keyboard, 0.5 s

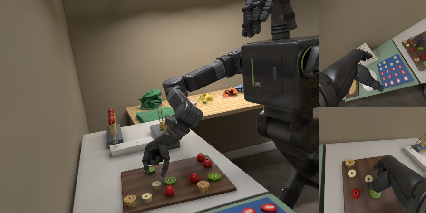R -69 410 788, -18 93 -33, -88 0 47, 26, tips 15 18 124, 15 75 125, 7 43 74, -10 40 66, -21 39 60. L 232 -3 558, 0 100 0, 93 0 36, 96, tips 15 12 123, 21 -106 124, 4 -106 125, -13 -107 122, -28 -104 102. Base. Camera 480, -3 23 97, 99 13 0

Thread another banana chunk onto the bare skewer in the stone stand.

R> f33
